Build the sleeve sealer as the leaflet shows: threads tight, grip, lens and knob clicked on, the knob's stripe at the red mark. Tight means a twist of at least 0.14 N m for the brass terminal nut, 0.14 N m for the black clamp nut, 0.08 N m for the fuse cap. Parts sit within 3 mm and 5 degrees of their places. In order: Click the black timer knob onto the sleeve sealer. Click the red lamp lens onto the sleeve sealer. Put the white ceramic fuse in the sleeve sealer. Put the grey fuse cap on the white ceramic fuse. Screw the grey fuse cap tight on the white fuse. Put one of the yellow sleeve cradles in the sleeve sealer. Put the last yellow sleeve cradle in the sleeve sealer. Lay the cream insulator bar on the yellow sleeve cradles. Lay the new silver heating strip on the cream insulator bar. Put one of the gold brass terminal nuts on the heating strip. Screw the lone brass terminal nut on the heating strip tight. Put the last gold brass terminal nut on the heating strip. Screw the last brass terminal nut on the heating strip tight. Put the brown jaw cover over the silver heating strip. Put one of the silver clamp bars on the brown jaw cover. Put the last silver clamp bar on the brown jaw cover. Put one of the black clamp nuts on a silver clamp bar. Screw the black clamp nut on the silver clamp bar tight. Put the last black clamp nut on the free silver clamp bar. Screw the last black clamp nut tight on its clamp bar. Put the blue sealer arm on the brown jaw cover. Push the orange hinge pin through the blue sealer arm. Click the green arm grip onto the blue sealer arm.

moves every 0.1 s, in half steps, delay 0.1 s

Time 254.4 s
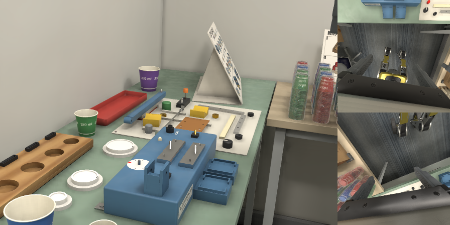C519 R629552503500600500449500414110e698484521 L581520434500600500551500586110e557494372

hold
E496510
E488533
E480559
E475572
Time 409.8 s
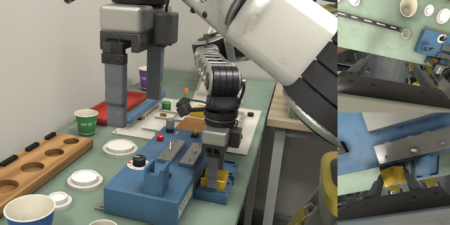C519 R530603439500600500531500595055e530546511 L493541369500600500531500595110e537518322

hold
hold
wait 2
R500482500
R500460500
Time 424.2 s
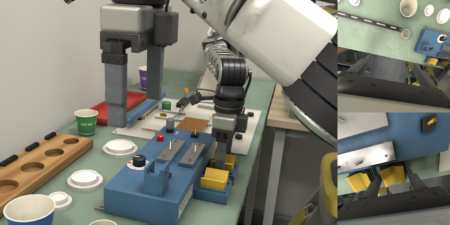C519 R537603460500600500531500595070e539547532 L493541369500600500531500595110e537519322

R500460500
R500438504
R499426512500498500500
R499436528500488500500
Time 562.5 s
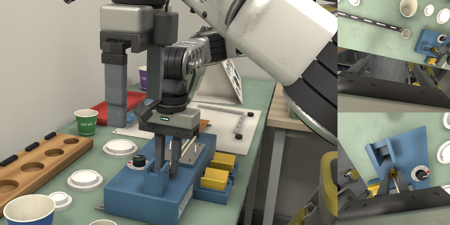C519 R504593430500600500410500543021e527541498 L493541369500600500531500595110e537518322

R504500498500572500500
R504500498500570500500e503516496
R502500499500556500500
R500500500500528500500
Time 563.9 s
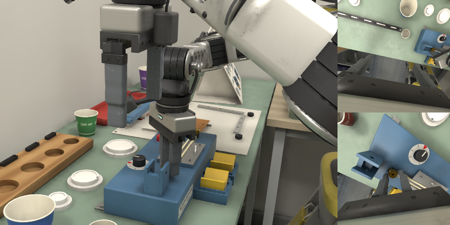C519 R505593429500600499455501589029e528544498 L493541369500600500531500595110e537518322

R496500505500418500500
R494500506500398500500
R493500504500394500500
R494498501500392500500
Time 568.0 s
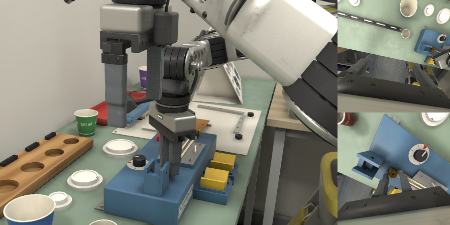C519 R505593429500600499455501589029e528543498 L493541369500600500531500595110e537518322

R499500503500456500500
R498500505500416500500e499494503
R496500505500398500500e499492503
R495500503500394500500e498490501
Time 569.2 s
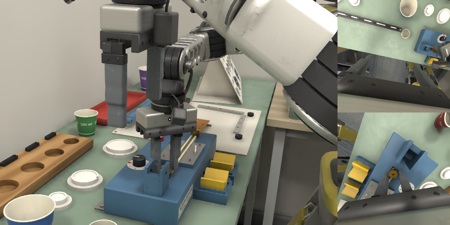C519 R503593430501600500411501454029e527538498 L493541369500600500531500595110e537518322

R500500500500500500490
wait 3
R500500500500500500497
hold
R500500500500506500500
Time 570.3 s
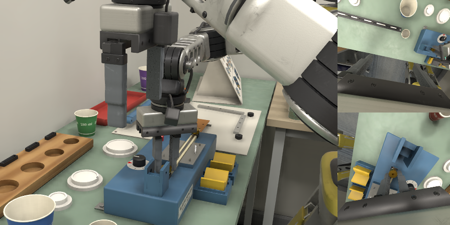C519 R503593430501600500404501474021e527538498 L493541369500600500531500595110e537518322

R504500500500572500500
R504500500500572500500e503516501
R504500498500570500500
R504500498500570500500
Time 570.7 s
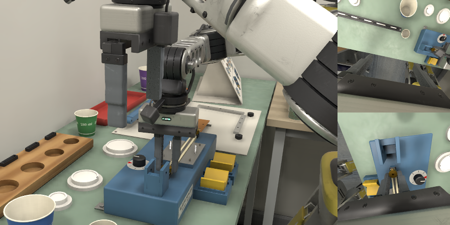C519 R504593430501600500403501525021e527540498 L493541369500600500531500595110e537518322

R504500498500572500500
R504500498500572500500
R503500496500572500500
R501500497500566500500
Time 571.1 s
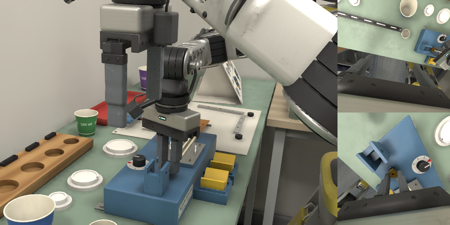C519 R505593430500600500434501575021e528543498 L493541369500600500531500595110e537518322

R500500500500542500500
R500498500
hold
hold
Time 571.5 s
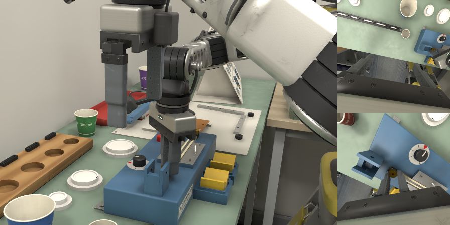C519 R505593429500600500455501589021e528543498 L493541369500600500531500595110e537518322

hold
R498498501500500500508
hold
hold
hold
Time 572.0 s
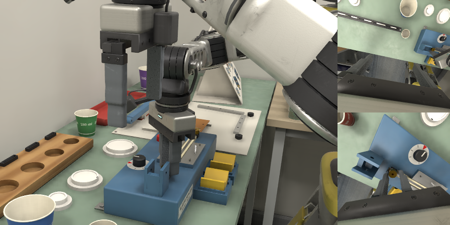C519 R505593429500600500454501589029e528543498 L493541369500600500531500595110e537518322

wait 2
R500502500500492500500
R499500503500456500500
R497500504500418500500
R496500502500398500500
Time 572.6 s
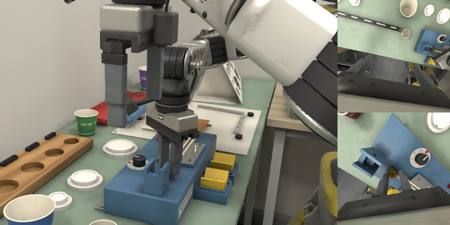C519 R505593430501600500430501571029e527542498 L493541369500600500531500595110e537518322

R495500503500394500500
R495500503500392500500
R494500501500392500500e500494500
R495500498500394500500
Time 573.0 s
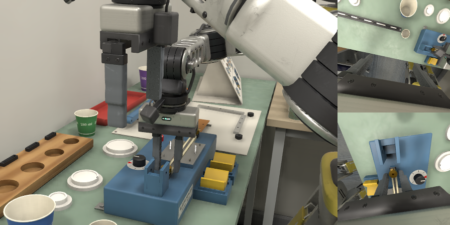C519 R503593430500600500401500510029e527539498 L493541369500600500531500595110e537518322

R496500497499400498500
R497500499500436500500
R498500501500476500500
hold
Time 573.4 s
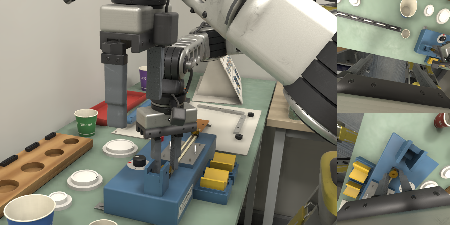C519 R503593430501600500411501455029e527538498 L493541369500600500531500595110e537518322

hold
R500500500500500500490
hold
hold
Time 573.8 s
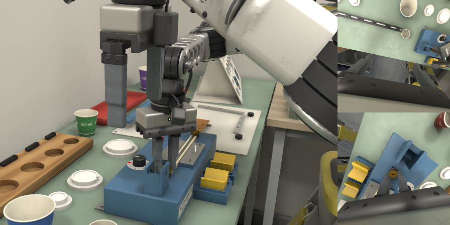C519 R502593430501600500411501454021e527538498 L493541369500600500531500595110e537518322

hold
R502500499500500500497
hold
R502500499500506500500
R503500501500530500500
R505500502500556500500
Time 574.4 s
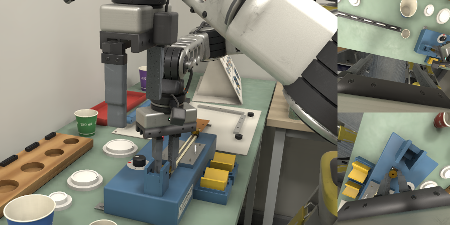C519 R503593430500600500409500458021e527538498 L493541369500600500531500595110e537518322

R505500502500568500500
R504500500500570500500
R504500500500572500500
R504500500500572500500
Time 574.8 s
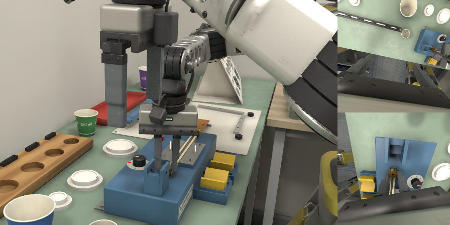C519 R503593430500600500401500513021e527539498 L493541369500600500531500595110e537518322

R504500500500570500500
R504500500500570500500e503516501
R504500498500572500500
R504500498500572500500
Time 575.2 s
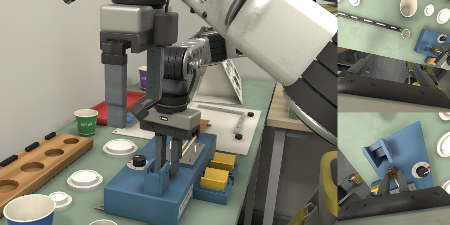C519 R504593430500600500420500560021e527542498 L493541369500600500531500595110e537518322

R504500498500570500500
R504500498500566500500
R502500499500542500500
R500500500500516500500
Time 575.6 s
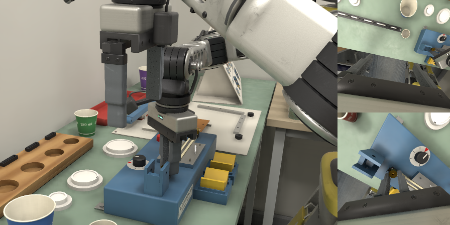C519 R505593429500600499452500588021e528543498 L493541369500600500531500595110e537518322

hold
hold
R500500500500500500508
hold
hold
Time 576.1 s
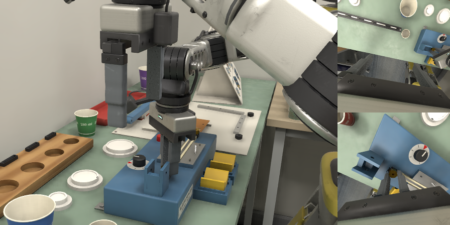C519 R505593429500600500455500589029e528543498 L493541369500600500531500595110e537518322

R500500500
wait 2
R499500503500476500500
R497500504500434500500
R496500505500404500500
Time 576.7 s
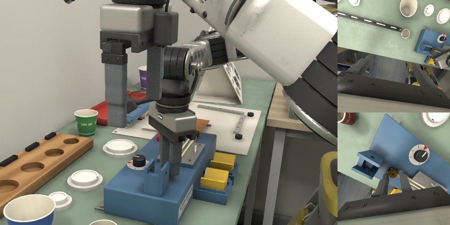C519 R505593430500600500449500586029e528543498 L493541369500600500531500595110e537518322

R495500503500396500500
R495500503500394500500
R496498500500392500500
R494498501500392500500e499494498
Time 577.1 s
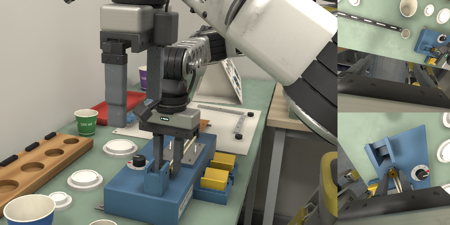C519 R504593430500600500402500520029e527539499 L493541369500600500531500595110e537518322

R495500498500394500500
R496500497500416500500
R497500499500458500500
hold
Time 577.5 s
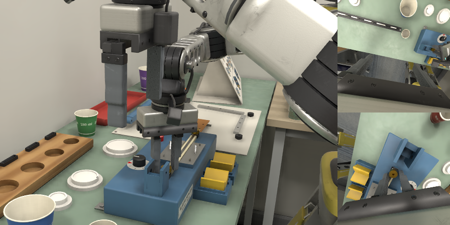C519 R503593430500600500409500459029e527538498 L493541369500600500531500595110e537518322

hold
hold
R500500500500500500490
hold
hold
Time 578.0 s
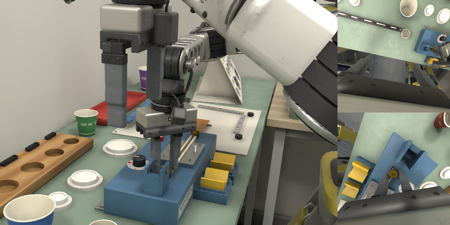C519 R503593430500600500411500455027e527538498 L493541369500600500531500595110e537518322

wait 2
R500500500500500500497
R503500501500516500500
R503500501500544500500
R505500502500564500500
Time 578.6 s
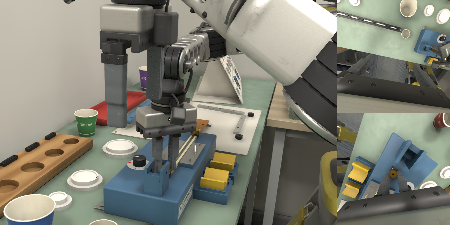C519 R503593430500600500409500458021e527538498 L493541369500600500531500595110e537518322

R504500500500570500500
R504500500499570498500
R504500500499570498500
R504500500500572500500
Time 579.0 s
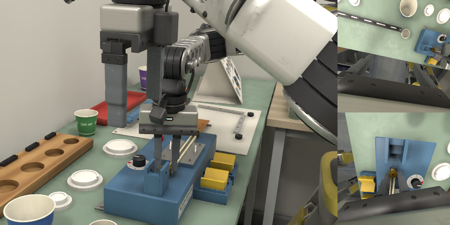C519 R503593430500600500400500506021e527539499 L493541369500600500531500595110e537518322

R504500498502572499500
R504500498500572500500
R504500498500570500500
R504500498500570500500e503516496
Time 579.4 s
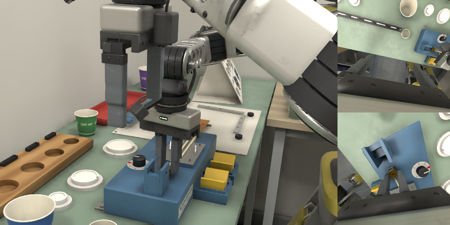C519 R504593430500600500417500555021e527541498 L493541369500600500531500595110e537518322

R501502497500572500500
R501502497500556500500
R500502500500528500500
hold
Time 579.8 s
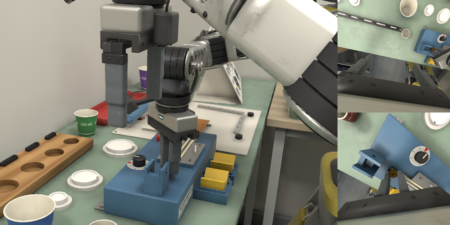C519 R505593429500600499452500588021e528543498 L493541369500600500531500595110e537518322

hold
R498502501500500500508
hold
hold
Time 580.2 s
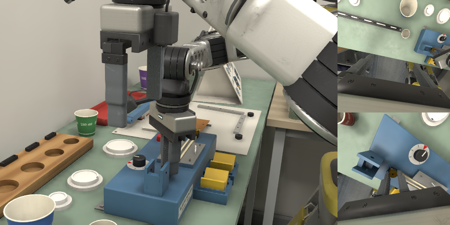C519 R505593429500600500455500589029e528543498 L493541369500600500531500595110e537518322

hold
hold
hold
R500498500500492500500
R499498503500456500500
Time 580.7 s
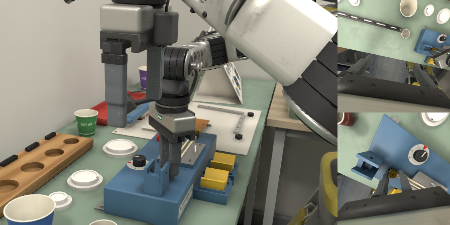C519 R505593429500600499454500589029e528544498 L493541369500600500531500595110e537518322

R497500504500416500500
R496500505500398500500
R495500503500394500500
R495500503500392500500
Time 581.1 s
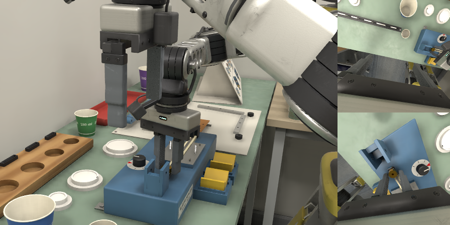C519 R504593430500600500408500539029e527540499 L493541369500600500531500595110e537518322

R494500501500392500500
R496500500500394500500
R496500497500400500500
R496498497500436500500
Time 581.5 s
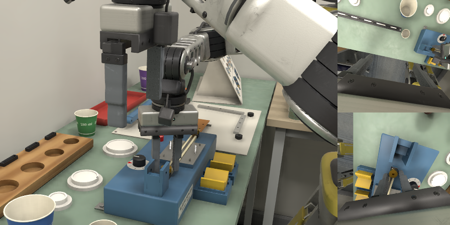C519 R503593430500600500404500472029e527538499 L493541369500600500531500595110e537518322

hold
hold
R500502500500500500500
hold
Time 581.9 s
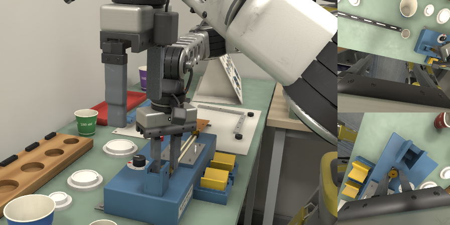C519 R503593430500600500411500455029e526537498 L493541369500600500531500595110e537518322

hold
R500500500500500500490
hold
hold
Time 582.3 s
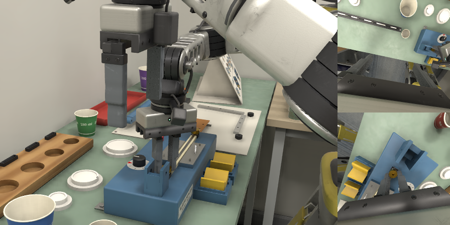C519 R502593430500600500411500454021e526537498 L493541369500600500531500595110e537518322

hold
R501500502500500500497
hold
R503500501500506500500
R503500501500530500500e502510499
R505500502500556500500
R505500502500568500500
